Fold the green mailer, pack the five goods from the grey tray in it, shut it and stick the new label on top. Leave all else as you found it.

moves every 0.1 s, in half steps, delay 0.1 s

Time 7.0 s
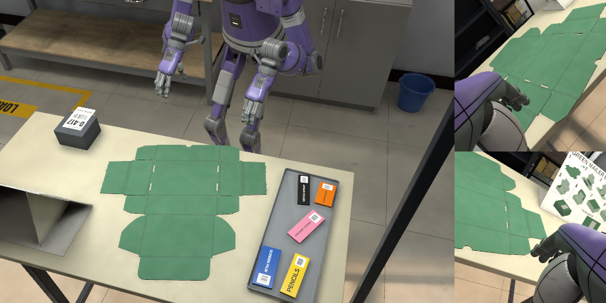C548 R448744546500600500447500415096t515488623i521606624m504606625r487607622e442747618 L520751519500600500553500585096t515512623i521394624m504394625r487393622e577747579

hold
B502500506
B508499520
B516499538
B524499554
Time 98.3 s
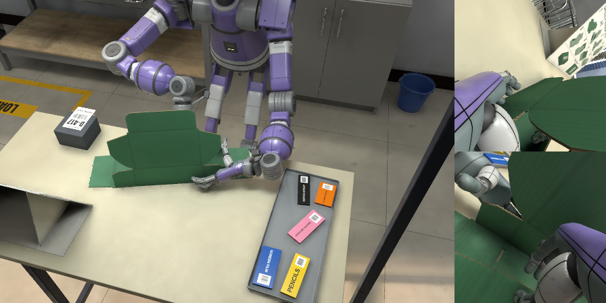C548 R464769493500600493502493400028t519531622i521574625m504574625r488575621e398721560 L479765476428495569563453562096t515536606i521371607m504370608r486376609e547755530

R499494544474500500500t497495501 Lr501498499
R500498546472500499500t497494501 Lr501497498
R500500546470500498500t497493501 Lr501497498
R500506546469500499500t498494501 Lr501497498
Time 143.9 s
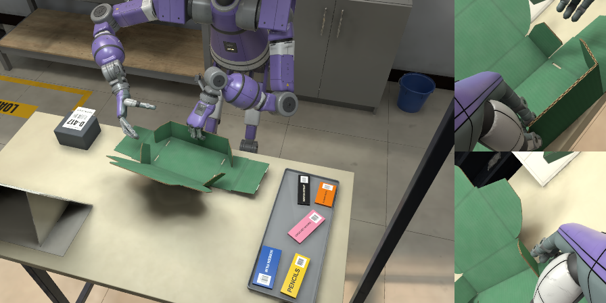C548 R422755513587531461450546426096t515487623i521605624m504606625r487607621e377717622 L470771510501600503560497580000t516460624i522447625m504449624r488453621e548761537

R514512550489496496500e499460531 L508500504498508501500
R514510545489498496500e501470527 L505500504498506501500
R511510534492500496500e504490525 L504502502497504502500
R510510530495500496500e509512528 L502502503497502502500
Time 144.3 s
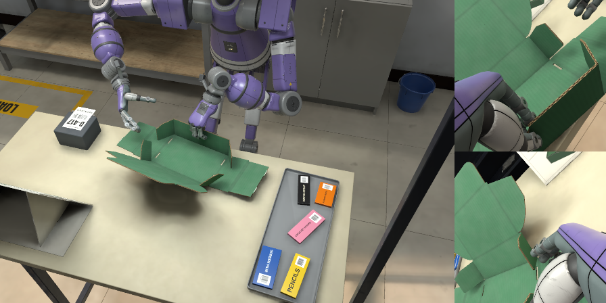C548 R423756523588526462454540421096t515487623i521605624m504606625r487607621e377708629 L471771511500600502564498577000t516460624i522447625m504449624r488452621e551760537

R509508528495498496500 L502500503495500504500
R508506529495498496500 L501500504495500504500
R509508538492500496500 L502502506492500503500
R516514556489500496500 L505502506491500505500m500503499
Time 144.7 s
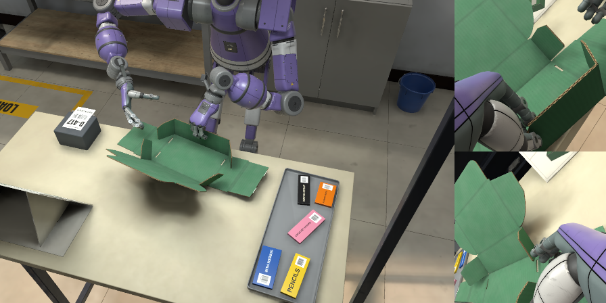C548 R425758529589523461455538419096t515487623i521605624m504606625r487607621e381715638 L472771511498600498565503576000t516460624i522447625m504449624r488452621e554761539

R522518571485500494500 L503500508491500505500
R524520573484500492500e586576595 L502500506495500504500
R527526570487500490500e595572583
R535534561489500486500e595564568
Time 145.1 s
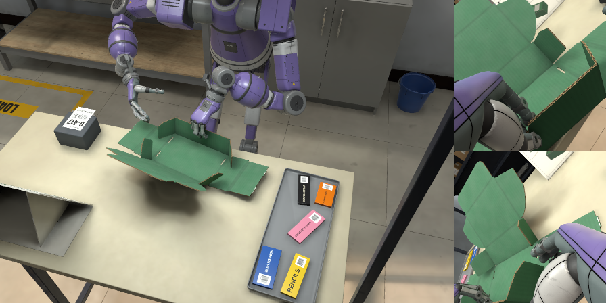C548 R428761541590516459456532416096t515487623i521605624m504606625r487607621e393726653 L472772512495600493564508576000t516460623i522447625m504448625r488452622e556762541

R543540555491502485500
R545544551491504482500
R537552542492508483500
R529564521493510485500
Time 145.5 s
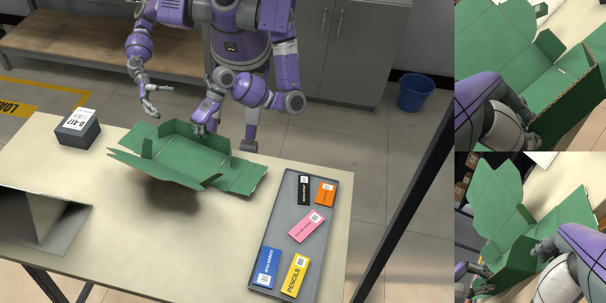C548 R436768553590503456457530415096t515487623i521605624m504606625r487607621e413738666 L472772512495600493564508576000t516460623i522447625m504448625r488452622e556762541

R520574502496510488500 Lt498472486i497520490r501505497
R509576493497506492500
R504566492498504497500
R501536494
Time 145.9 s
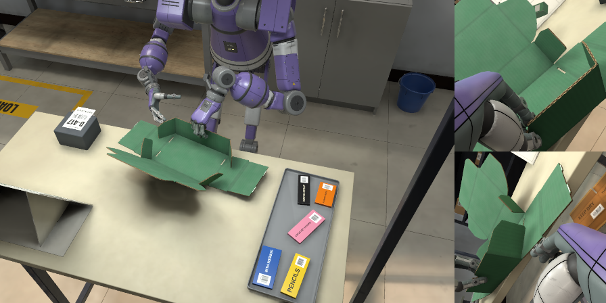C548 R441782555587493450454531416096t515487623i521605624m504606625r487607621e429750665 L472772512495600493564508576000t515460623i521447625m504448625r488452621e556762541

hold
hold
hold
hold
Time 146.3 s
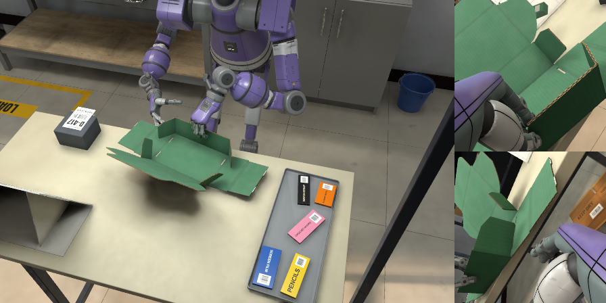C548 R441786554586493450454530417096t515487623i521605624m504606625r487607621e431753663 L472772512495600493564508576000t515460623i521447625m504448625r488452621e556762541

hold
R497500500
hold
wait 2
R491500485498500497500 L500504500498500501500
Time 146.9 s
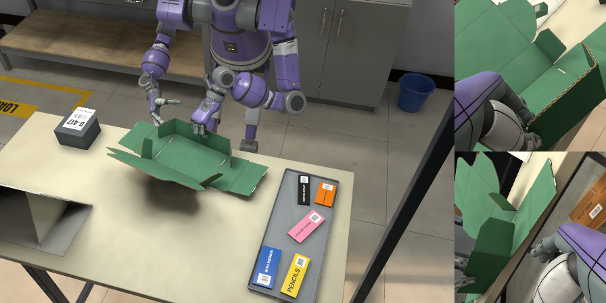C548 R440786554586493450454530417096t515487623i521605624m504606625r487607621e431753663 L472772512495600493564508576000t515460623i521447625m504448625r488452621e556762541

R481502466498500494500 L501506502496500501500i498521489m500504498
R477502457497500492500 L502506503494500502500
R477502460497500492500e477520464 L502506503495500504500
R482492471 L504506505495500504500
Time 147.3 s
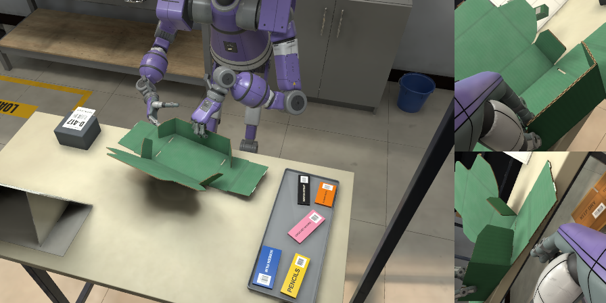C548 R437786549586489450455531416096t515487623i521605624m504606625r487607621e429756658 L472772512494599491564511576000t515460623i521447625m504449625r488452621e557763542

R489480483 L504506505494500502500
R495472494502500503500
R498468494502500506500
R501468492501502507500
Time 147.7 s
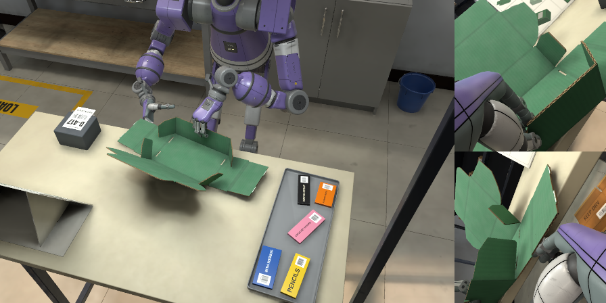C548 R435783545586488450456531416096t515487623i521605624m504606625r487607621e424756656 L473772513492599487564516575000t515460623i521447625m504449625r488452621e559763543

R504468492501502507500i501501500
R507468489499500508500
R508468484496498508500i502500500
R510472480492496509500
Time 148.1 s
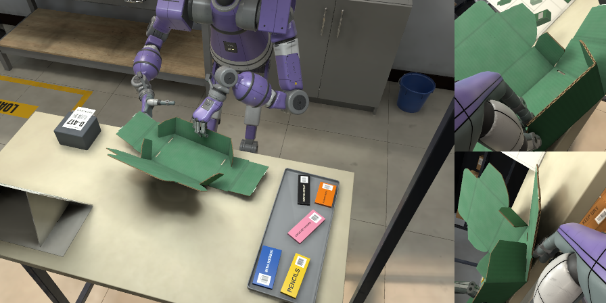C548 R436777543586493450453529416096t515487623i520606624m504606625r487607621e420753657 L473772513491599487564516575000t515460623i521447625m504449625r488452621e559763543

R510474477490494513500i503500500
R513478475489494516500 Li498522489r501503499
R515482473491494517500
R516486472493492518500i503503499
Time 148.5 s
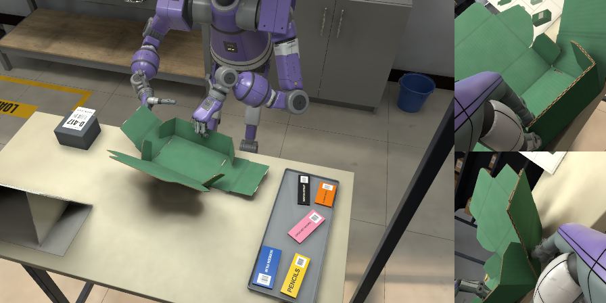C548 R438772539588497453454520413096t515487623i520604625m504606625r487607621e417753654 L473772513491599487564516575000t515460624i521447625m504449624r488453621e559764543

R518486474493492518500 Li497521490m501503499
R520490474492492519500i502505498
R522494476493494518500i502505498
R513496485496496511500i501506498
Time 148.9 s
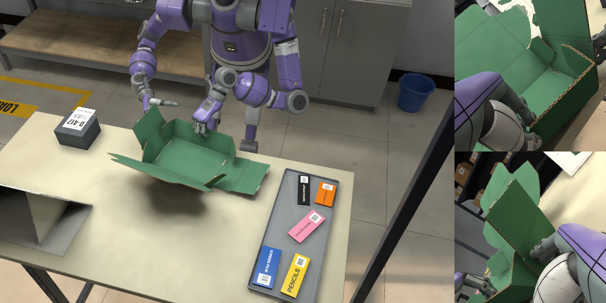C548 R441769534590507457457510410096t515487623i522603625m504606625r487607621e412753649 L473772513492599487564516576000t516460624i522446626m504449625r489454621e559764543

R505498494
Ri501506498
Ri500503499
L499500498
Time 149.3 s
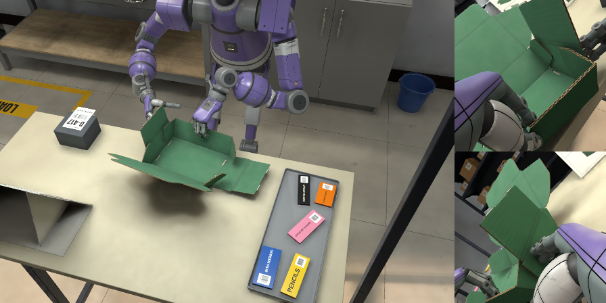C548 R443769532590510459458507410096t515487623i522608623m504606625r487607621e410754647 L473772513492599487564516576000t516460624i522446626m504449625r489454621e559764544

Ri499500500m501501500 L494498489504500499500
Ri499499500 L491496482506500498500
Ri499498501 L491498482509502495500r500501499
Ri499497501 L495498486512502493500
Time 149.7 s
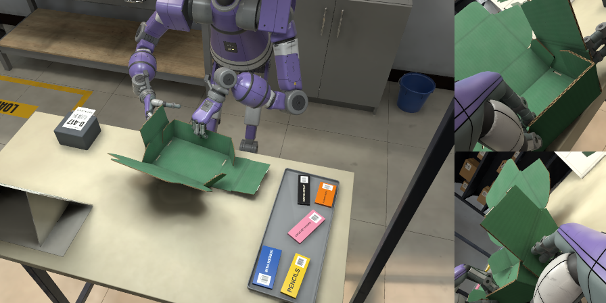C548 R443769532590510458458507410096t515488623i522609623m504607625r487607621e410754647 L472772511492599489563513576000t516460624i522447625m505449625r489454621e557763542

L495500491515500493500
Ri500497501 L494500492514500495500
L494500492512502493500
Ri500498501 L495500494512502493500
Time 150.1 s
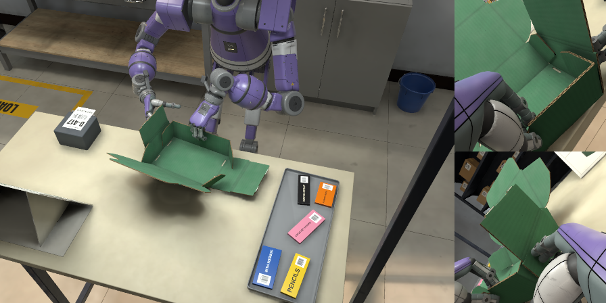C548 R443769532590510458458507410096t515488623i521607624m504607625r487607621e410754647 L471772509497600498564504577000t516460624i522447625m505449625r488453621e553761539

Ri500498501 L496500495509500495500
hold
Ri500498501
Rm500499501
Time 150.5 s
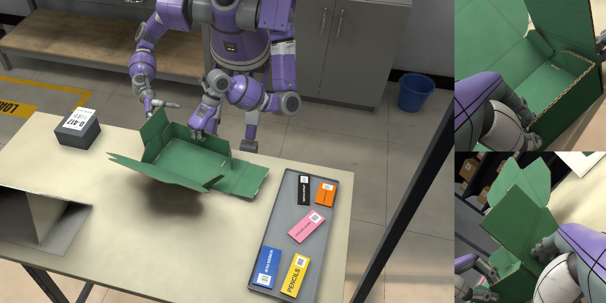C548 R443769532590510459458507410096t515488623i521606624m504607625r487607621e410754647 L471772509500600504564497577000t516460624i522447625m504449625r488453621e550760537

R499498498500498500500
R486494501501494502500e481488495
R470490503501490502500e474484492
R461486505500488503500
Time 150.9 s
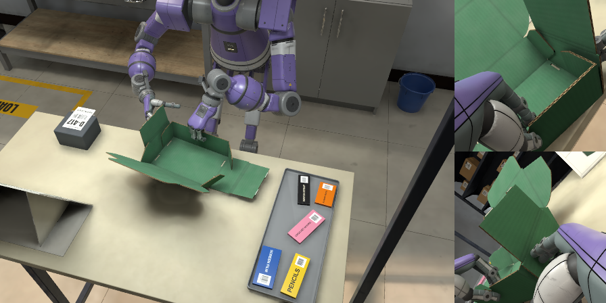C548 R442769532591511460459507409096t515487623i521605624m504606626r487607621e409753647 L471772509500600504564497577000t516460624i522447625m504449625r488453621e550760537

R462482507500490503500m500500499
R463480511i501500500 Lt499471486i497522489r500501500
R465480514501498502500
R467482516501500502500i501501500m500501500
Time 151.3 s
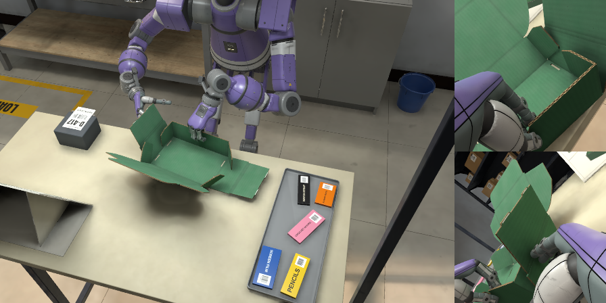C548 R434765534593512466465507407096t515487623i521604625m504606625r487607621e404749646 L471772509500600504564497577000t516460624i522447625m504449625r488453621e550760537

R468484515501500502500 Lt500472486i498523488m500504498r500502499
R480490510
R492496503i500501499
hold
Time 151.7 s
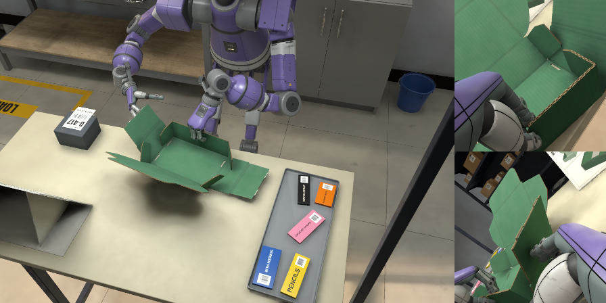C548 R428762537593514466465507407096t515487623i521604625m504607625r487607621e403746648 L471772509500600504564497577000t515460624i522447625m504449625r488453621e550760537

hold
Li497522489
Ri500505498
Ri500506498 Lt499485494i498511495m500502499r500501500
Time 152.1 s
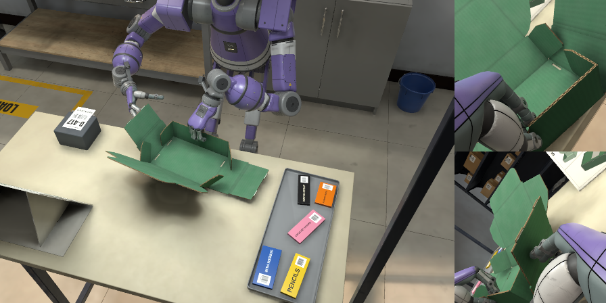C548 R428762537593514466465507407096t515487623i521602625m504607625r487607621e403746648 L471772509500600504564497577000t515460624i521447625m504449625r488453621e550760537

Lt501500500i501500500m500501500r500501500
Ri500504499 Lt500501500i501499500m500499500r500499500
Ri501500500 Lt500501500i501498500m500498500r500498500
Ri500499500 Lt500501500i501498500m500497500r500497500
